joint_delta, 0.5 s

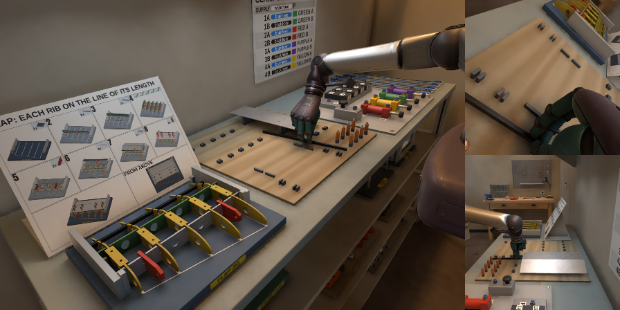R joints 63 92 78 62 -51 84 -102, 538 -214 26, 1 -2 -100, -9 100 -2, 1, tips 15 39 125, 24 55 125, 6 56 125, -10 42 56, -22 41 51. Torso joints 768. Base. Camera 76 590 444, 63 -62 -46, -72 -69 -7

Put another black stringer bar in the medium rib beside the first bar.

R513490508524504496496499t501513496i499495498m500494497r500499500l500500500 B500500500
